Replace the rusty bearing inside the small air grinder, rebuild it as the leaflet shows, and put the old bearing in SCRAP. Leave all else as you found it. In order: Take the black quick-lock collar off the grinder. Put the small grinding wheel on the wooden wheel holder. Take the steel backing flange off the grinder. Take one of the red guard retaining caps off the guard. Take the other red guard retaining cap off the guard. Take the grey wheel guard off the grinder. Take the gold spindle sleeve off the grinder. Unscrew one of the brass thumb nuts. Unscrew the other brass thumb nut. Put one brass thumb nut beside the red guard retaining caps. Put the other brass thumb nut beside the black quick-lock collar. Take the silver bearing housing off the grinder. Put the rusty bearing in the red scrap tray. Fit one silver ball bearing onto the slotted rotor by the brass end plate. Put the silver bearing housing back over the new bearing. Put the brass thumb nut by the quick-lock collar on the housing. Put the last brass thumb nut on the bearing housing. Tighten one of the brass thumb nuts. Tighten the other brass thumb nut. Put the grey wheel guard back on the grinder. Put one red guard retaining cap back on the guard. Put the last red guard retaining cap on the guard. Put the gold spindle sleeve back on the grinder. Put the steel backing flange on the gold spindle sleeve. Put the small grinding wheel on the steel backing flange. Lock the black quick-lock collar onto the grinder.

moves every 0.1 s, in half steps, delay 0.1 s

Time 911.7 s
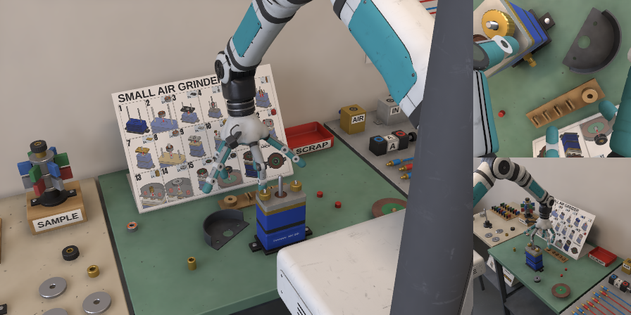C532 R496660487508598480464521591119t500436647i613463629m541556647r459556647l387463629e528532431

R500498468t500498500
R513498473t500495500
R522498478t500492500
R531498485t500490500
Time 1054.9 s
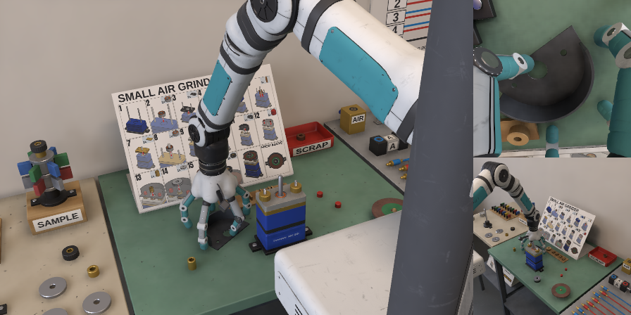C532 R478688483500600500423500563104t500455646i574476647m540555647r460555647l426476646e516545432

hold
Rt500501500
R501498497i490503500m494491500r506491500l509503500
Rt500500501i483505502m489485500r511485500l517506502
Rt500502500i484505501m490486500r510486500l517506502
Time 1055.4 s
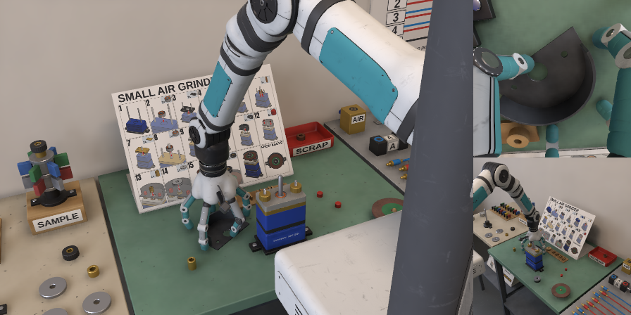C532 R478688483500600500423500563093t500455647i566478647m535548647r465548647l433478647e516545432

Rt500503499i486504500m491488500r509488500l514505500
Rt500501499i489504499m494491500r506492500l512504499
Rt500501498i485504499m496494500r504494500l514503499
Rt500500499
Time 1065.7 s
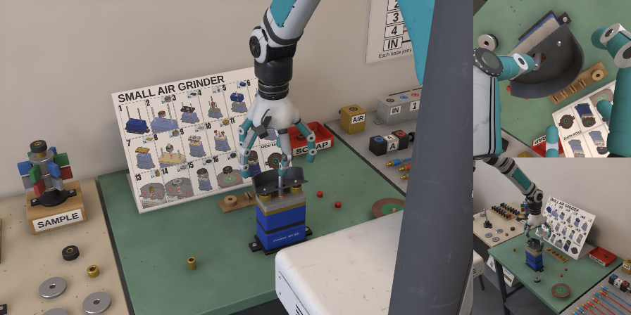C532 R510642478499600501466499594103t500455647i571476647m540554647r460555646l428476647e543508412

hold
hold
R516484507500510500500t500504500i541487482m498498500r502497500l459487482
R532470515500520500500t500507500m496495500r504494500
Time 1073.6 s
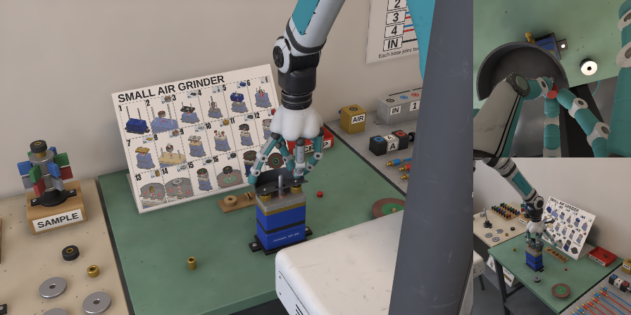C532 R522646475500600499564499423010t500487647i598468640m508510647r492511647l404469641e546507412

Ri503499498l494498496
Ri504499497l494498496
Rl494498496
hold
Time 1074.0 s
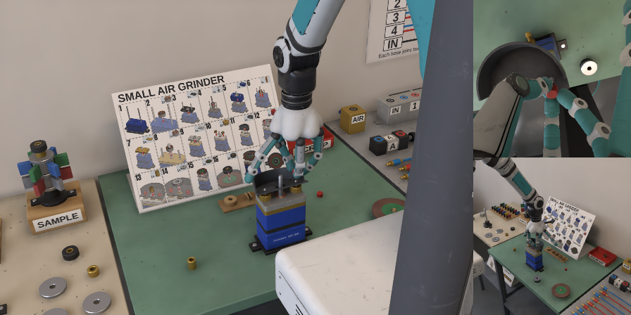C532 R522646475500600499564499423010t500487647i602467638m508510647r492511647l397466637e546507412

hold
R501500497503500501500i510497492l493498494
R500504496
R502512495
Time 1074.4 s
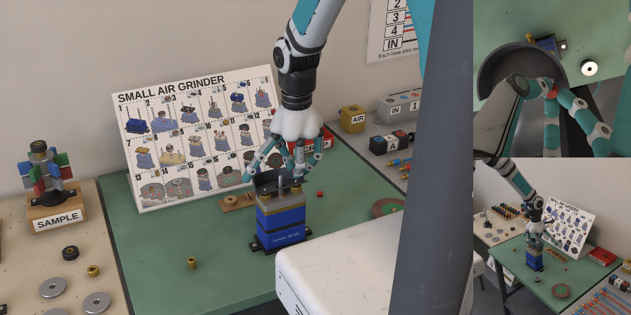C532 R522647474500600501564500423010t500487647i609465632m508510647r492511647l391465632e546507412

R501518497i503499497
R502516499
R502510499
R504508499
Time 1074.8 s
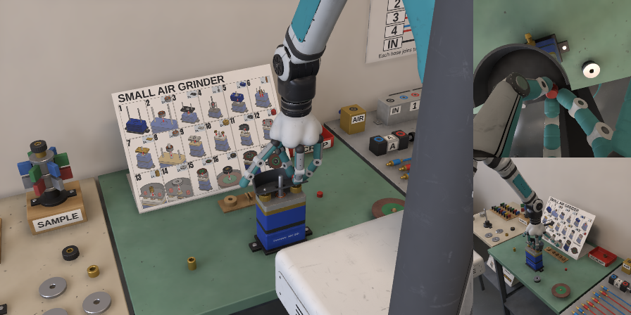C532 R522650474500600500564500423010t500487647i611464630m508510647r492510646l389464630e545508414

R504508499
hold
hold
hold
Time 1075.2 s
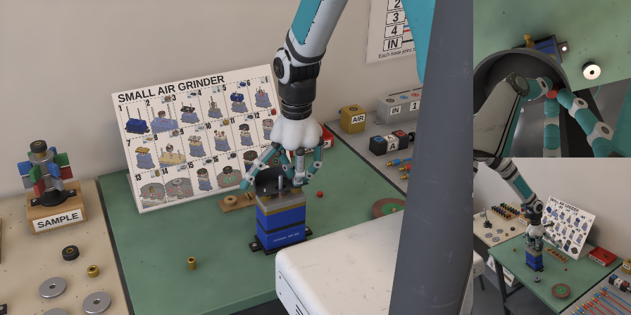C532 R522651474500600501564500423010t500487647i612464629m508510647r492510646l389464630e545509415

Rt500508499m495494498r505494499
Rt500512498m494494499
hold
Rt500512495m494493497r506493498
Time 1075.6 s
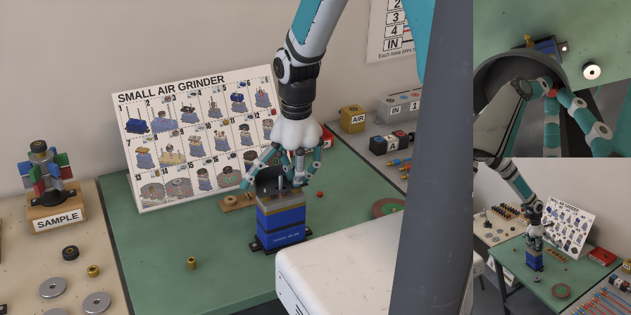C532 R522651474500600501564500423010t500488650i612464629m508511650r492511649l389464630e545509415

Rm494492495r507491495
Rm494491495r507490495
hold
hold
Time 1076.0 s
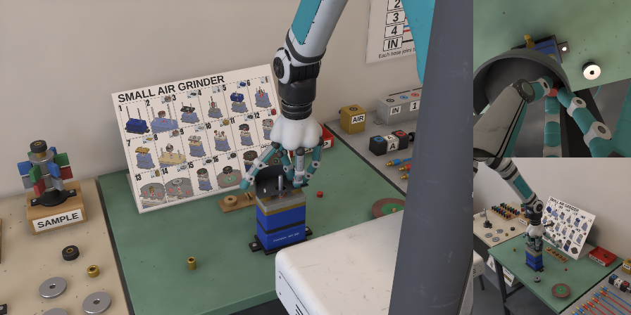C532 R522651474500600501564500423010t500487650i612464629m508511650r493511650l389464630e545509415

hold
R502504499
R502508499
R502510499
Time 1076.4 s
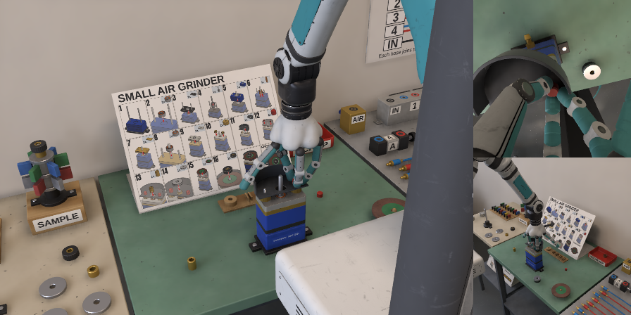C532 R522651474500600501564500423010t500488650i612464629m508511650r493511650l389464630e545509415

R502514499
R503516497
R503516497
hold
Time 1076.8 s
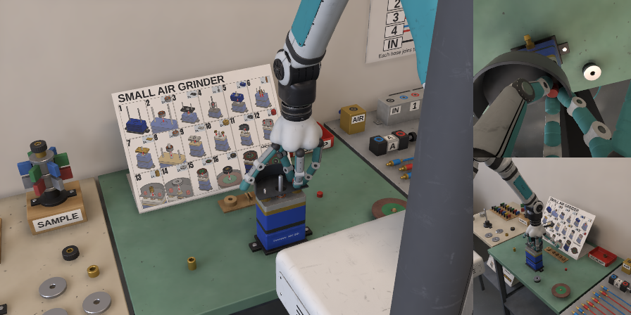C532 R522652474500600501564501423009t500487650i612464629m509510649r493510649l389464630e545509415

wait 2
R501512497
R501508497
R501502497
R503500497
R503500497
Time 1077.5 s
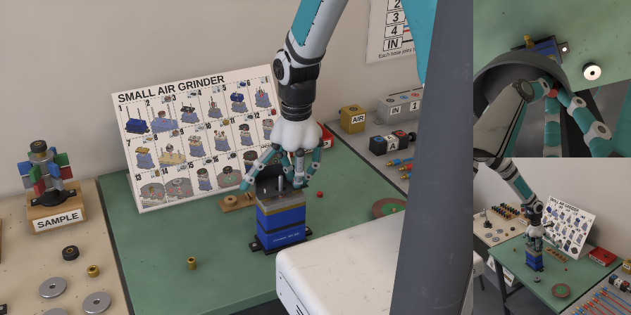C532 R522651474500600501564500423010t500487650i612464629m509510650r493510650l389464630e545509415

hold
hold
hold
R502498499
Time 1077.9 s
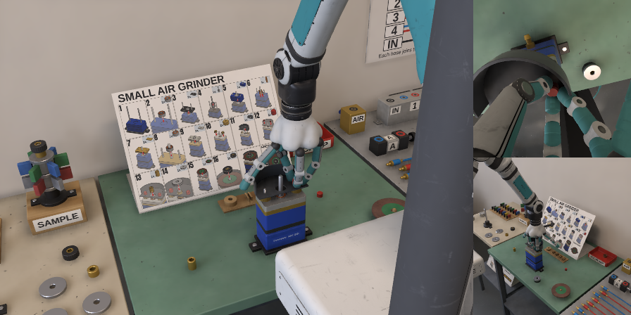C532 R522651474500600501564500423010t500487650i612464629m509510650r493510650l389464630e545509415

R502494499
hold
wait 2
Rt500489500m505507501r495506501
hold
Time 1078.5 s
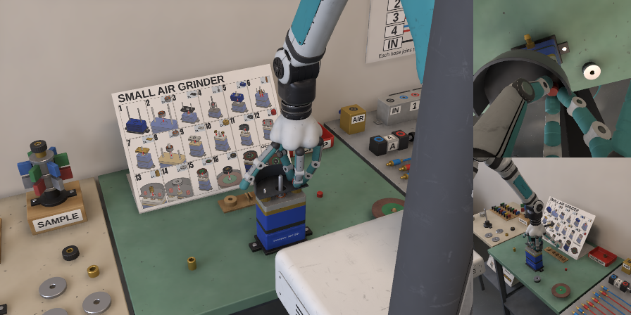C532 R522651474500600500564500423011t500486650i612464629m509511650r493511650l389464630e545509415

Rt500489499r495506501
Rt500490498m503505500r495506500
Rt500497498m502503499r496505500
Rt500501498r497504499
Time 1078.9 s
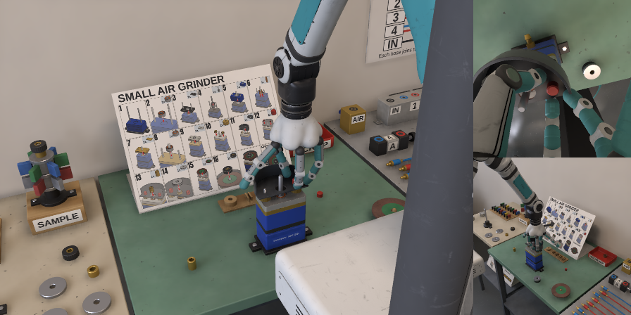C532 R522651474500600501564500423031t500473648i612464629m514518650r487518650l389464630e545509414

Rt500504499m500501498r499501498
R503498497m499500498
Rm499500498r501498498
Rt500501500r501499498
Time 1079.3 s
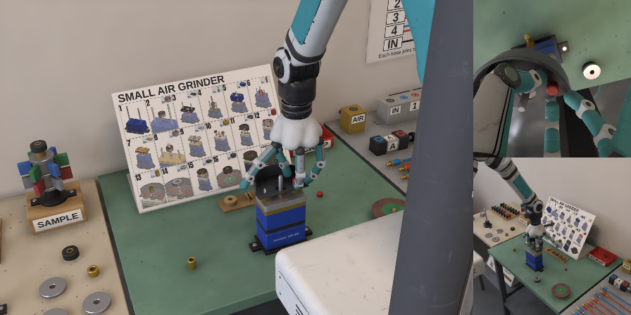C532 R522651474500600501564500423028t500477647i612464629m513518647r487518647l389464630e545508414

Rm500500499
Rr500500499
R502496499i500500501
R502486499
R502472499i501500500
R504452499500496500500
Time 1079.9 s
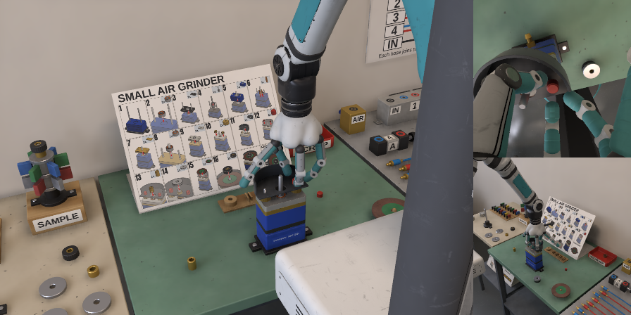C532 R522648474500600501564501423028t500478647i612464630m513518647r487518647l389464630e546507413

R504438500500488500500
R507438508500472500500
R511452517500456500500
R520484533500442500500
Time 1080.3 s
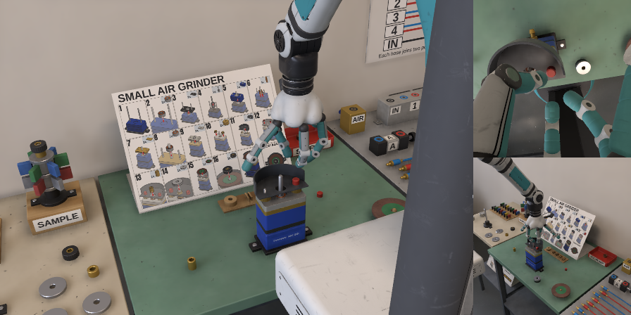C532 R523636476500600501578501437028t500478647i613464629m513518647r487518647l389464630e549503407

R525514546499432498500
R527534552499422498500
R528542549500416500500
R527546545500414500500
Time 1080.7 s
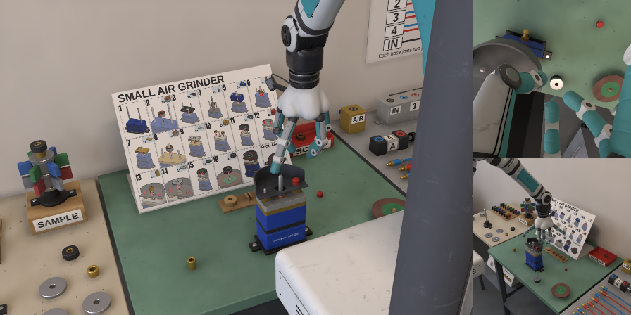C532 R528642487500600500599500488028t500478647i613464629m513518647r487518647l389464630e549509416

R526544543500412500500
R523544542500412500500
R523544542500412500500
R523544542503412501500
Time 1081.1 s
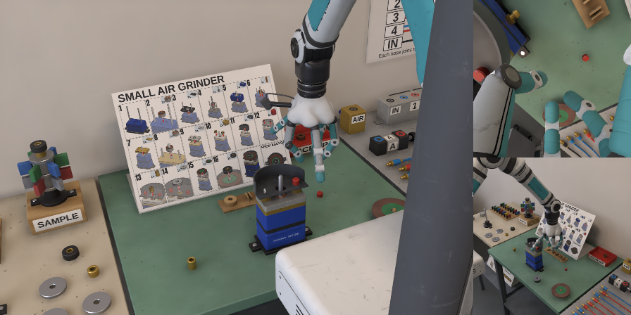C532 R533652496500600499586500551028t500478647i613464629m513518647r487518647l389464630e550517426

R525546540503412501500
R525548540500412500500
R523550540500412500500
R522554539502412499500
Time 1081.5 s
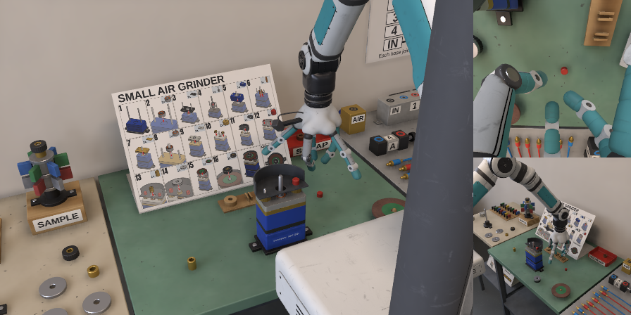C532 R538663505500600499538501593028t500478647i613464629m513518647r487518647l389464630e551527436

R520560533502414499500
R515566526500418500500
R512568519500424500500
R506556510503446501500
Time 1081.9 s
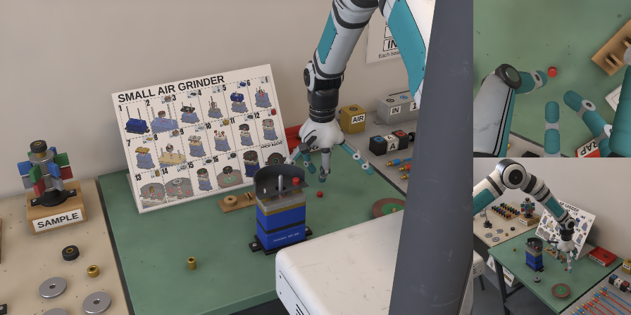C532 R541677512500600499478501597028t500478647i613464629m513518647r487518647l389464630e552539444

R503540501503470501500
R501520497502488499500
R501504497500496500500
hold
